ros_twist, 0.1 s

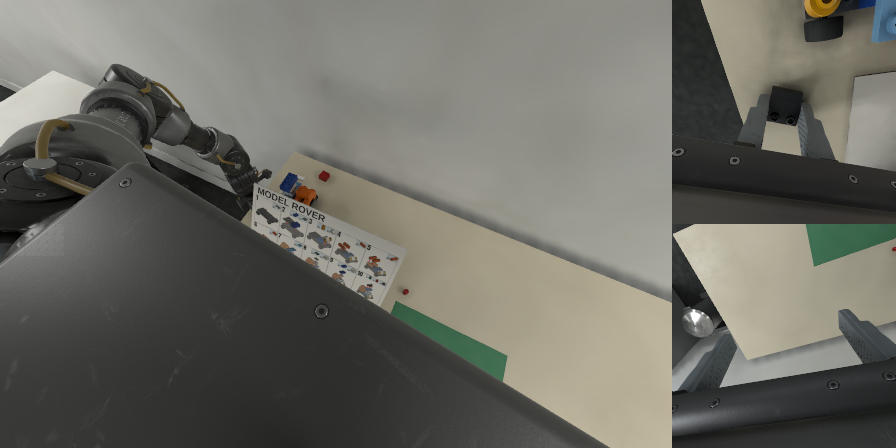R 357 -478 549, 0 0 -100, 0 100 0, 110. L 367 512 19, 0 0 -100, -27 -96 0, 31. Base. Head 32 62. Camera 105 34 831, 40 25 -88, 53 -85 0

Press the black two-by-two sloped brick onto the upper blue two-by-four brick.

right_twist: {linear: {x: 0.000, y: 0.000, z: 0.000}, angular: {x: 0.00, y: 0.00, z: 0.00}}
right_gripper: {position: 0.110}
left_twist: {linear: {x: 0.000, y: 0.000, z: 0.000}, angular: {x: 0.00, y: 0.00, z: 0.00}}
left_gripper: {position: 0.017}
cmd_vel: {linear: {x: 0.000, y: 0.000}, angular: {z: 0.00}}
head: {pan: 0.00, tilt: 0.00}
